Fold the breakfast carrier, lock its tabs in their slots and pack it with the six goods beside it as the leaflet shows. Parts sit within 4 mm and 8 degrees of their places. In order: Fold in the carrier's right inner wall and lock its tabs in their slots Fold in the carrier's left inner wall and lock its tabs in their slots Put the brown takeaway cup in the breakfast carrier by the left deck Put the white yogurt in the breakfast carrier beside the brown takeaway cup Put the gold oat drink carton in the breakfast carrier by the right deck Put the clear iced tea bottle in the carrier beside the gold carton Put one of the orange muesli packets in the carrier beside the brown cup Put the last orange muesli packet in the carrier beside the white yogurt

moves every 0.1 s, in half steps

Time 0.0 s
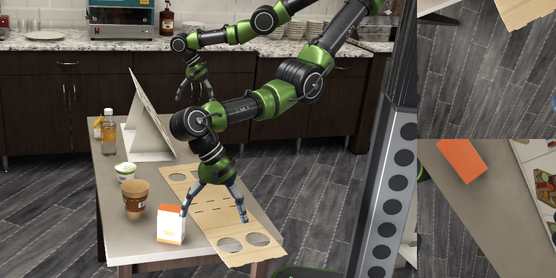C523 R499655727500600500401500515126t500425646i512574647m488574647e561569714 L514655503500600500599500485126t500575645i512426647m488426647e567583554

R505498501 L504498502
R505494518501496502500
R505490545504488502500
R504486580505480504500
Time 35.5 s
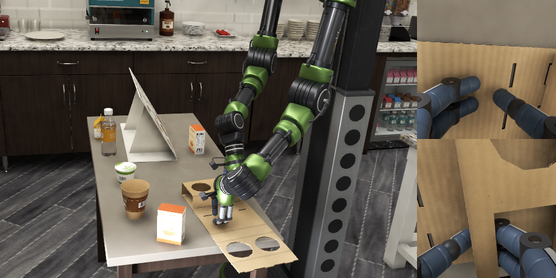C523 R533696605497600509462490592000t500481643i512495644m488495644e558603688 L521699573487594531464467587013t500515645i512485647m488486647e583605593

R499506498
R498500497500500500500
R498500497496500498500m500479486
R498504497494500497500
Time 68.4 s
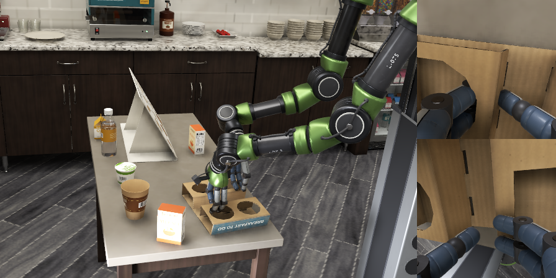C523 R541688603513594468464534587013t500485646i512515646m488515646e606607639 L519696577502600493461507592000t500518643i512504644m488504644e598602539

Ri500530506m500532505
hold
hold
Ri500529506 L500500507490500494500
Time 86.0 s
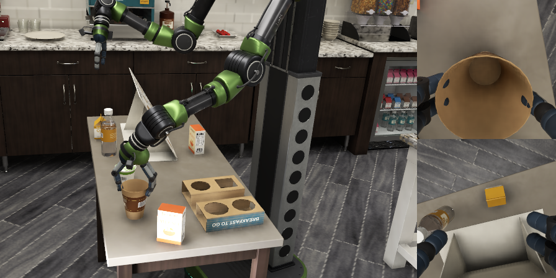C523 R400623725492600496493504600079t500452646i512548647m488547647e484599750 L456681577500600500401500514072t500544646i512455647m488455647e537594624

L507476500
L536452498500496500500
L571434496500492500500t500493500m500505500
L612432494500486500500
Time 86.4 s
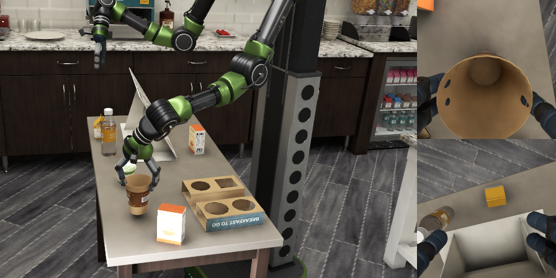C523 R400624725492600496493504600079t500452646i512548647m488547647e484599750 L461675576500600500401500512070t500543646i512456647m488456647e543598628

L638442492500484500500
L653452493500482500500
L656456491500482500500
L658458490502482499500
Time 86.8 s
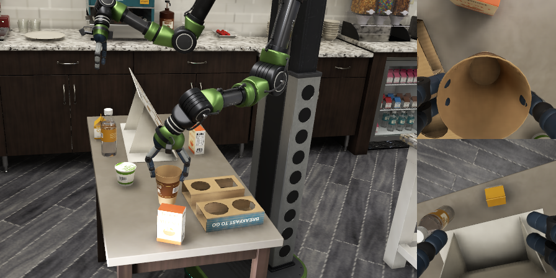C523 R401623725492600496493504600079t500452646i512548647m488547647e484599750 L484666575499600500400499503069t500542646i512456647m488456647e561605638

L658458490501482497500t500493499i500507500m500506500
L656464491501482497500
L647474492501482497500
L613506496
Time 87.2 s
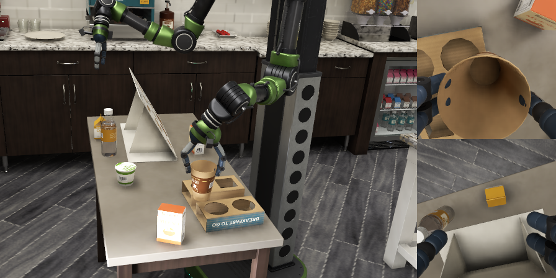C523 R400623725492600496493504600079t500452646i512548647m488547647e484599750 L507660573499600500400499493068t500541646i512457647m488456647e572608649

L572534498499492498500
L536538498
hold
L504508500
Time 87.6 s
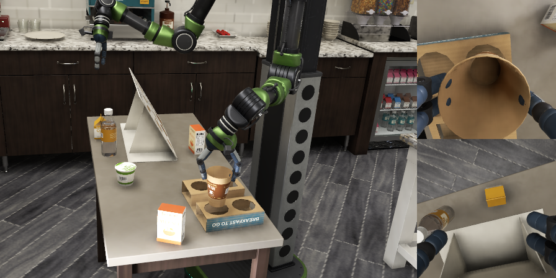C523 R400623725492600496493504600079t500452646i512548647m488547647e484599750 L519664573500600500401500488067t500541645i512457647m488457647e574608652

hold
hold
hold
L501512502
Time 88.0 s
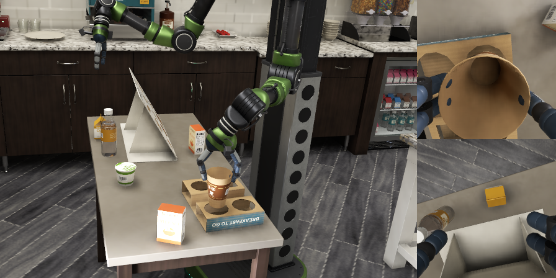C523 R400623725492600496493504600079t500452646i512548647m488547647e484599750 L519665573500600500401500488066t500541645i512458647m488457647e574608652

L500526500
L500538500
L500544500
L501552502
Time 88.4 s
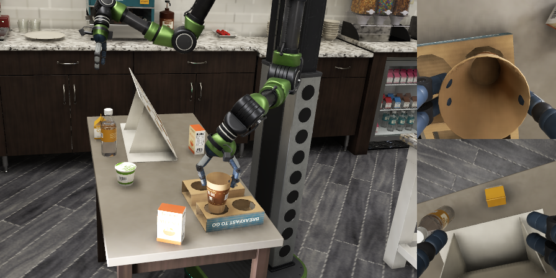C523 R400623725492600496493504600079t500452646i512548647m488547647e484599750 L519670573500600500401500489066t500541645i512458647m488457647e574608652

L501560502
L503554501
L504544502
L503526501
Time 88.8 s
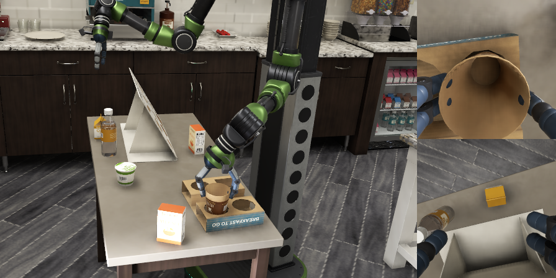C523 R400623725492600496493504600079t500452646i512548647m488547647e484599750 L519679573500600500401501489066t500541645i512458647m488457647e574608651

hold
Lt500493499i500507499m500506499
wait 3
Lt500497500i500503500m500502500
Lt500501500i500499500m500499500
Lt500502500i500498500m500498500
Lt500503500i500497500m500497500
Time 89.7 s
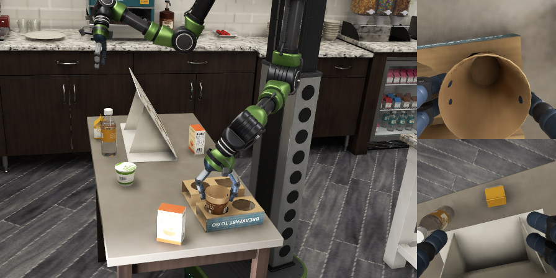C523 R400623725492600496493504600079t500452646i512548647m488547647e484599750 L519681573500600500401500489067t500542645i512457647m488457646e573608651

Lt500504500i500496500m500496500
Lt500509500i500492500m500492500
Lt500510500i500492500m500492500
hold
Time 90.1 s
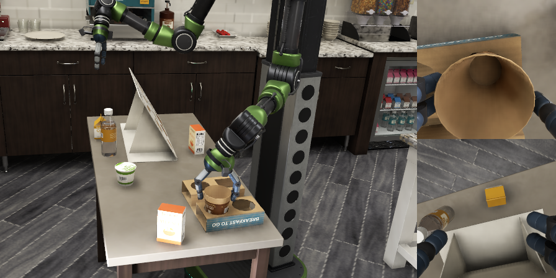C523 R400623725492600496493504600079t500452646i512548647m488547647e484599750 L519681573500600500401500489084t500551645i512450647m488450647e573608651

hold
Li500499500
L503482501
L503450501
L494416494495508499500
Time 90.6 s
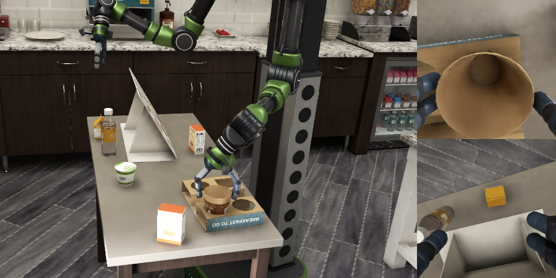C523 R400623725492600496493504600079t500452646i512548647m488547647e484599750 L519678573500600500401500489088t500553645i512448647m488448647e574608651

L484388484484524496500
L470388471467542491500
L459410461454560487500
L449438455447570484500
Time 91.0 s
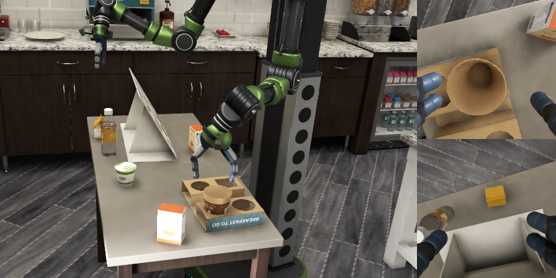C523 R400623725492600496493504600079t500452646i512548647m488547647e484599750 L515661568503599484400504509088t500553645i512448647m488448647e573608651

L443458452443576484500
L439464454442578483500
L435466459443580484500
L428464470443580484500
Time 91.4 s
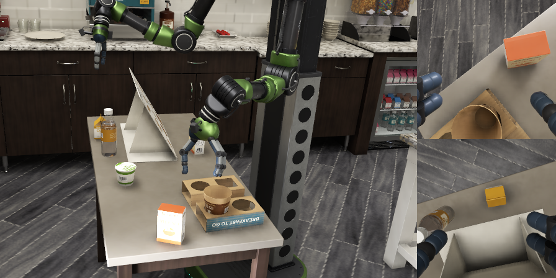C523 R400623725492600496493504600079t500452646i512548647m488547647e484599750 L505654559497587451415524547088t500553645i512448647m488448647e571608648

L419460479443580484500
L412456491443582484500
L405454499443582484500
L404454506445582485500
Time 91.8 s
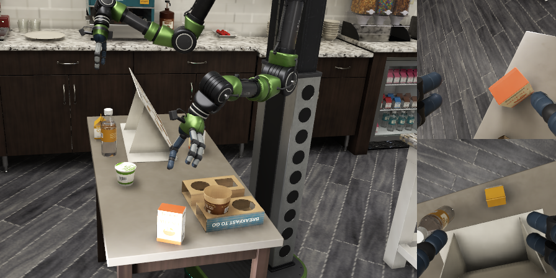C523 R400623725492600496493504600079t500452646i512548647m488547647e484599750 L489647556476568431447551568088t500553645i512448647m488448647e569607647

L404456513445582485500
L404456522445582485500
L406460533446584482500
L408462545446584482500
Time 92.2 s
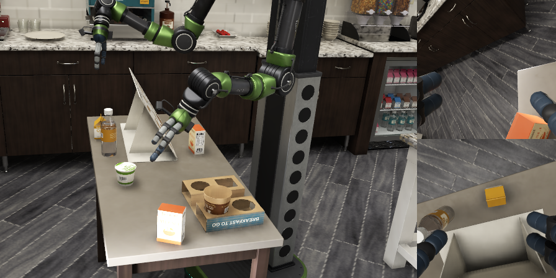C523 R400623725492600496493504600079t500452646i512548647m488547647e484599750 L472639559447549431486576564088t500553645i512448647m488448647e566607646

L409466559448584481500
L410468568448584481500
L412470571448584481500
L419474576448584481500
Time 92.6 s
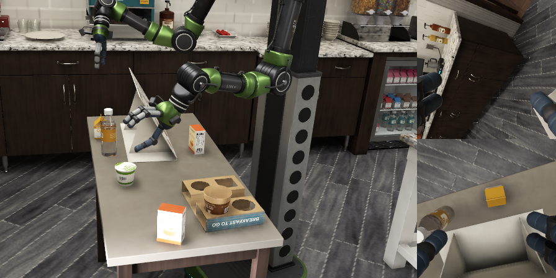C523 R400623725492600496493504600079t500452646i512548647m488547647e484599750 L455633569422538450521591535088t500553645i512448647m488448647e563607645

L428478580448584481500
L437484584448584481500
L448492590450584480500
L455498595449584479500
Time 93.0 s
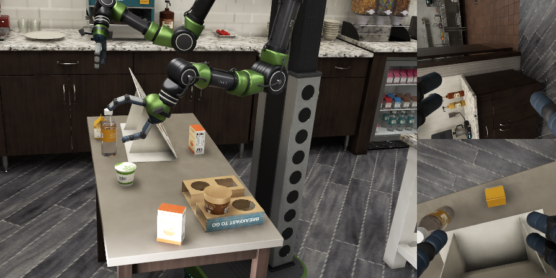C523 R400623725492600496493504600079t500452646i512548647m488547647e484599750 L443630584409537481539592491088t500553645i512448647m488448647e559606644

L461500596449584479500
L464502594449584479500
L473504589450582478500
L481506584449582476500
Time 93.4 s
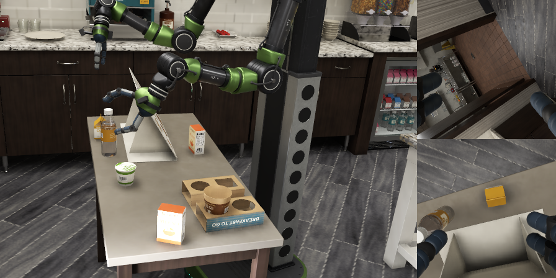C523 R400623725492600496493504600079t500452646i512548647m488547647e484599750 L437631599412546510536580451088t500553645i512448647m488448647e554605643

L490510579448582474500
L497512575447582475500
L501514571447582475500
L505514569448582474500
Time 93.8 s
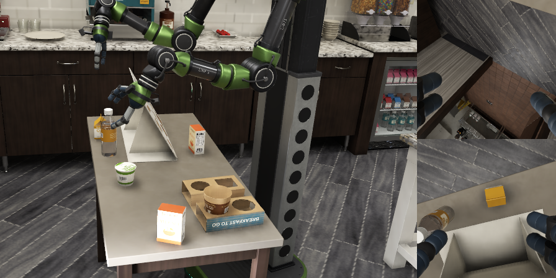C523 R400623725492600496493504600079t500452646i512548647m488547647e484599750 L435634615433567533510552415088t500553645i512448647m488448647e550604644

L509512564448582474500
L510506554447582472500
L512502541447580472500
L512498530445578472500
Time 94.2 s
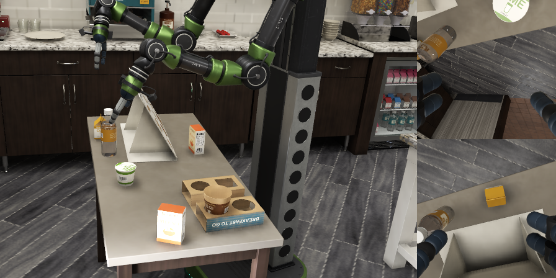C523 R400623726492600496493504600079t500452646i512548647m488547647e484599750 L437636624459584535477528407088t500553645i512448647m488448647e544602646

L513498523445578472500
L514500520445578472500
L515502519445578472500
L513526515454568476500
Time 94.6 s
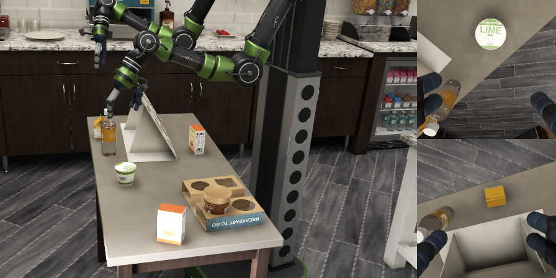C523 R400623726492600496493504600079t500452646i512548647m488547647e484599750 L439637628490598515435505425088t500553645i512448647m488448647e540601648

L510564510467546482500
L507602505481526490500
L505624501
L504632500
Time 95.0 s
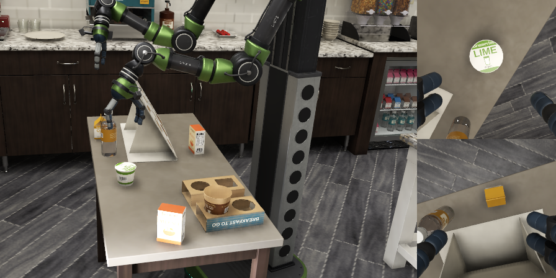C523 R400623726492600496493504600079t500452646i512548647m488547647e484599750 L441651629500600500420500440088t500553645i512448647m488448647e541601650

L504634500
L504626500
L504608500
L503578501
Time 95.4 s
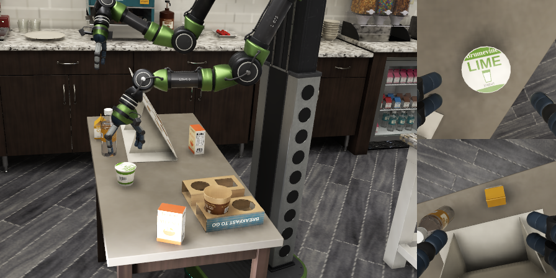C523 R400623726492600496493504600079t500452646i512548647m488547647e484599750 L441673629501600500420500440088t500553645i512448647m488448647e540601650

L503544501
hold
hold
hold
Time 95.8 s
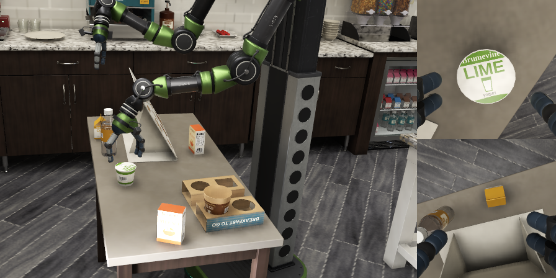C523 R400623726492600496493504600079t500452646i512548647m488547647e484599750 L441678629500600500420500440088t500553645i512448647m488448647e538600650

hold
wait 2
L502496496
hold
hold
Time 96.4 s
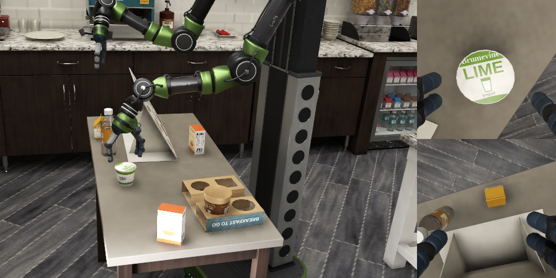C523 R400623726492600496493504600079t500452646i512548647m488547647e484599750 L441678629500600500420500440088t500553645i512448647m488448647e539600650

hold
hold
L504524500t500501500i500499500m500499500
L504548500
L506562499
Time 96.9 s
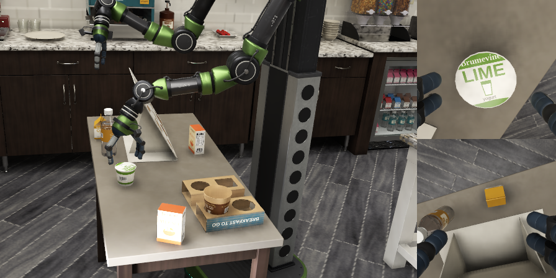C523 R400623726492600496493504600079t500452646i512548647m488547647e484599750 L441680629500600500420500440088t500553645i512448647m488448647e537600650

L504556500
L504538500
hold
hold
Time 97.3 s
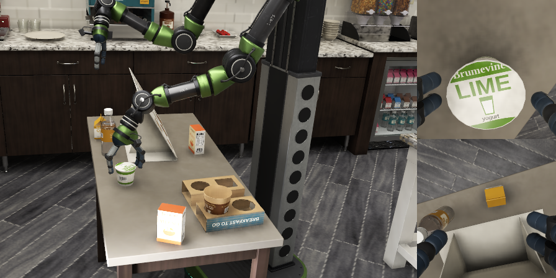C523 R400624726492600496493504600079t500452646i512548647m488547647e484599750 L441689629500600500420500440089t500554645i512448647m488448647e534598649

hold
hold
Lt500494500i500505500m500505500
hold
Lt500494500m500505500
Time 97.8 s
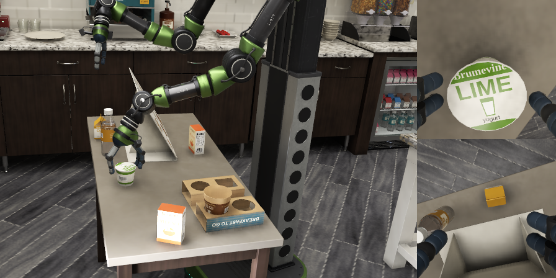C523 R400623726492600496493504600079t500452646i512548647m488547647e484599750 L441689629500600500420500440082t500550645i512451647m488451647e534598649

Lt500494500i500505500m500505500
Lt500494500i500505500m500505500
Lt500494500i500505500m500505500
Lt500494500i500505500m500505500
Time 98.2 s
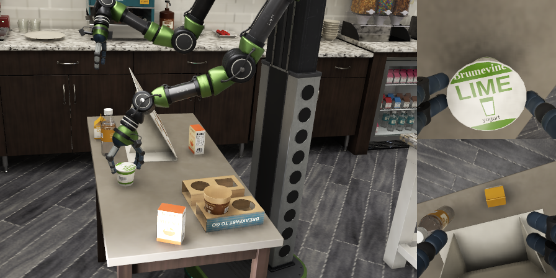C523 R400623726492600496493504600079t500452646i512548647m488547647e484599750 L441689629500600500420500440070t500543645i512456647m488456647e534598649

Lt500495500i500505500m500505500
Lt500500501i500505500m500505500
Lt500501500i500505500m500505500
Lt500496500i500502500m500502500
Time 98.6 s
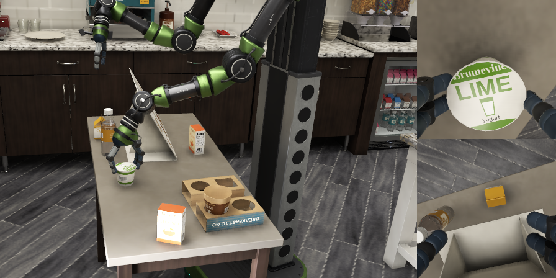C523 R400623726492600496493504600079t500452646i512548647m488547647e484599750 L441689629500600500420500440065t500542646i512460647m488460647e535598649

Lt500489499i500504500m500504500
Lt500485498i500506499m500506499
Lt500487498i500507499m500507499
L502492499t500488498i500509499m500510499
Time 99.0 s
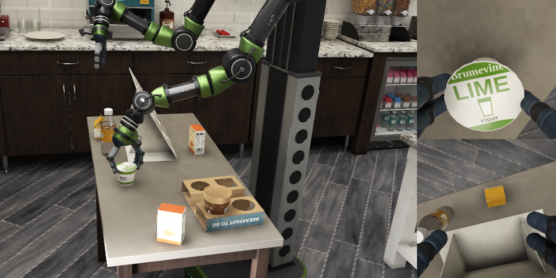C523 R400623726492600496493504600079t500452646i512548647m488547647e484599750 L441689629500600500420500440062t500538645i512459647m488459647e534598649

L502484499i500510499
L518466499500496500500
L550446499500488500500
L587436499500480500500
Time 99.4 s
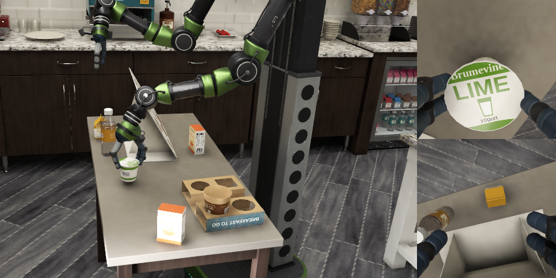C523 R400624726492600496493504600079t500452646i512548647m488547647e484599750 L444685629500600500421500438062t500538645i512459647m488459647e539601650

L623444497500472500500
L643456492500466500500
L652462487502462499500
L653464482502462499500
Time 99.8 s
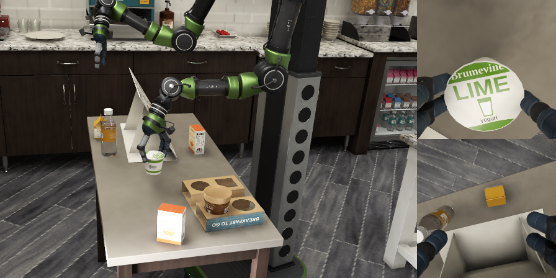C523 R400623726492600496493504600079t500452646i512548647m488547647e484599750 L468676627499600501436500423062t500538645i512459647m488459647e562607653

L651464474501460497500
L650464465499460498500
L647464455499458498500
L643464444499458498500
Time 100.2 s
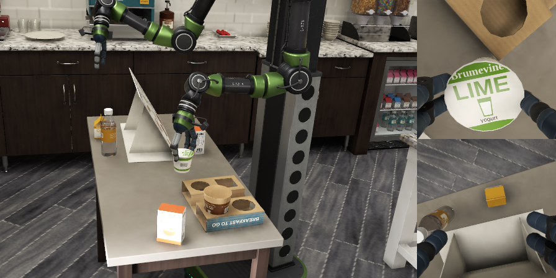C523 R400623725492600496493504600079t500452646i512548647m488547647e484599750 L493670621499600501456500410062t500538645i512459647m488459647e583608656

L636464432499458498500
L630464421499460498500
L625464412499460498500
L620464404499460498500
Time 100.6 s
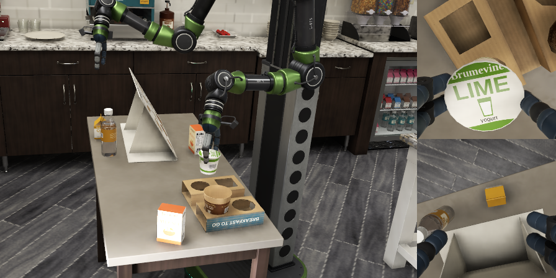C523 R400623725492600496493504600079t500452646i512548647m488547647e484599750 L515664608499600501478501402062t500538645i512459647m488459647e595605664

L613466396499460498500
L609470392499460498500
L606474387499462498500
L595498395499466498500
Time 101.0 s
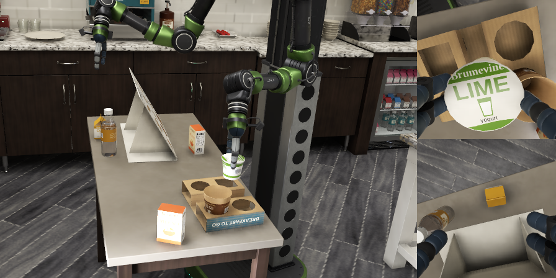C523 R400623725492600496493504600079t500452646i512548647m488547647e484599750 L532659590499600501500501400062t500538645i512459647m488459647e591605671

L577538412497472499500
L555570439497480499500
L531582466
L515568487
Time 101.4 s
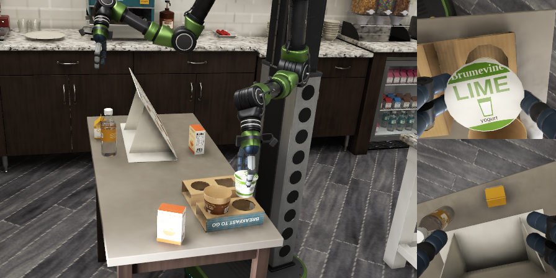C523 R400623725492600496493504600079t500452646i512548647m488547647e484599750 L541668580499600501511501401062t500538645i512459647m488459647e585606671

L505540497
hold
hold
hold
hold
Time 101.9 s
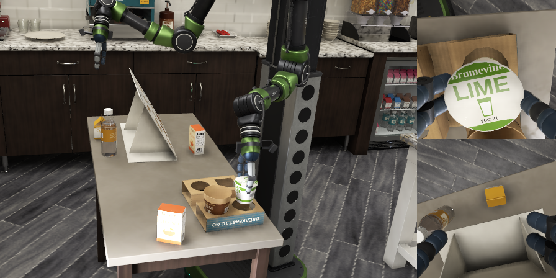C523 R400623725492600496493504600079t500452646i512548647m488547647e484599750 L541673580499600500512500401062t500538645i512459647m488459647e585606670

hold
L502512499
L502524499
L502536499
L502542499
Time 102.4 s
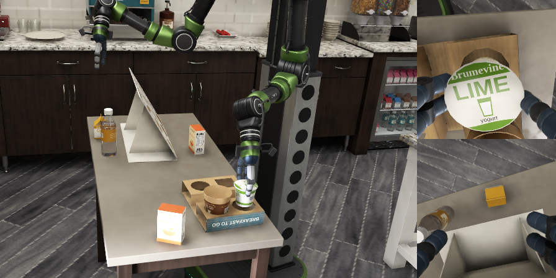C523 R400623725492600496493504600079t500452646i512548647m488547647e484599750 L541676580500600500512500401062t500538645i512459647m488459647e585606669

L502552499
L500558500
L503554501
L503540501
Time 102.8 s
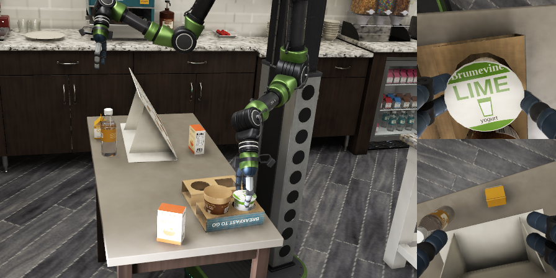C523 R400623725492600496493504600079t500452646i512548647m488547647e484599750 L541686579500600500512500401062t500538645i512459647m488459647e583607668

L503524501500500500500
hold
hold
hold
Lt500492499i500507499m500508499
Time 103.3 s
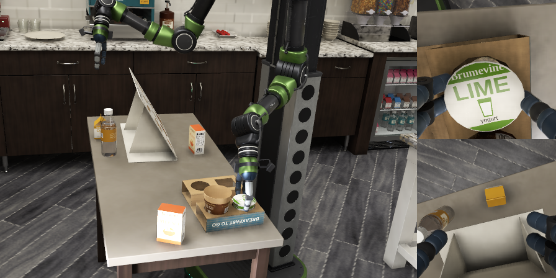C523 R400623725492600496493504600079t500452646i512548647m488547647e484599750 L541689579500600500512500401062t500539645i512460647m488459646e583607667

Lt500497500i500502500m500503500
Lt500501500i500499500m500499500
Lt500502500i500498500m500498500
Lt500503500i500496500m500496500
Lt500504500i500495500m500495500
Lt500507500
Lt500505500i500498500m500498500
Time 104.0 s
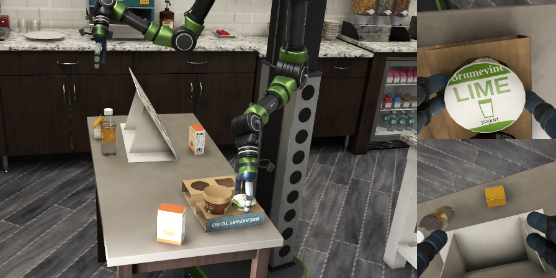C523 R400623725492600496493504600079t500452646i512548647m488547647e484599750 L541689580500600500512500401072t500544645i512455647m488454647e583607667

hold
hold
R502502503 L502494499
R503524514502494496500 L505470497499498503500
R506550527505488493500 L513440490498494504500
